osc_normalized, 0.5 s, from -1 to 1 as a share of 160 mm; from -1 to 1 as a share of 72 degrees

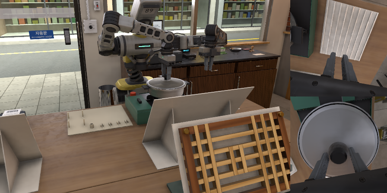R 329 53 201, -1 0 -100, -100 -8 1, 48. L 341 306 226, 0 0 -100, 1 100 0, 16. Base. Camera 1477 -443 564, -89 29 -36, 31 95 -1

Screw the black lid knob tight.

[0.002, -0.002, -0.008, 0.000, 0.000, 0.019, 0.21, 0.000, 0.000, 0.000, 0.000, 0.000, 0.000, 0.71, 0.000, 0.000, 0.000]
